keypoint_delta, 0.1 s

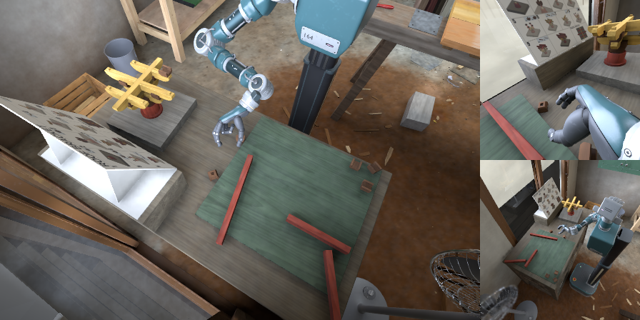R -42 783 485, -4 68 -73, -100 0 5, 51, tips 15 14 124, 24 80 125, 6 80 125, -10 40 66, -21 39 60. Base. Camera 1707, 0 88 47, 100 0 0

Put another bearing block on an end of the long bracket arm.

R508521505492489486484489496t500500500i500500500m500500500r500500500l500500500 B500500500
